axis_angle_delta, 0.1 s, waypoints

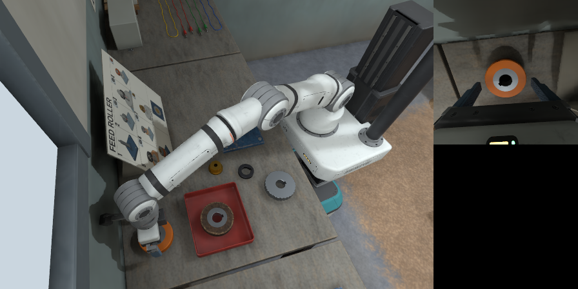R 771 186 48, 0 0 -100, -16 -99 0, 110. Base. Camera 709 458 806, -24 -52 -82, -91 40 1

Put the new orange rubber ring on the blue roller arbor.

position: 0.1 -0.1 -2.4; rotation: 0.02 0.61 0.79 0.6
